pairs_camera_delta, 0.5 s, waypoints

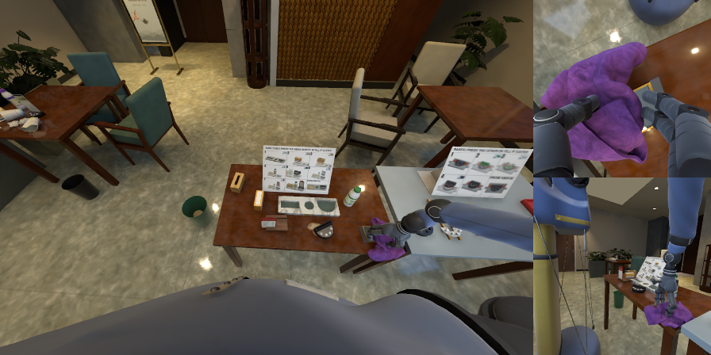R 601 330 943, -6 57 82, -87 -43 24, 68, tips 0 -48 176, 15 42 178, -15 43 177. Base. Camera 1742, 0 -60 -80

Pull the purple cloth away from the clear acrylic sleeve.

position x=-19 y=-3 z=+21 rotation rx=-0.7 ry=+0.4 rz=-0.1 grip=+84 thumb thumb_x=+0 thumb_y=-47 thumb_z=-1 index index_x=+0 index_y=+49 index_z=-1 middle middle_x=+0 middle_y=+49 middle_z=-1 | base forward=+0 left=+0 turn_left=+0.0
